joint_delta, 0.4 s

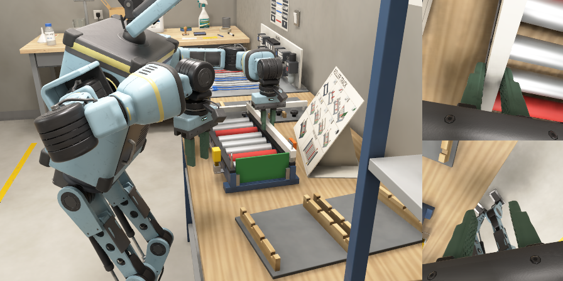R joints 135 72 -95 126 -74 100 80, 368 -330 221, 0 0 -100, -42 -91 0, 41. L joints 104 38 -80 103 85 -96 -2, 492 177 111, 0 1 -100, -91 -42 0, 20. Torso joints 447. Base. Camera 616 -1236 682, -21 89 -41, 98 22 -2

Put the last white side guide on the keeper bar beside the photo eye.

L505499504499505494500508 B500500500
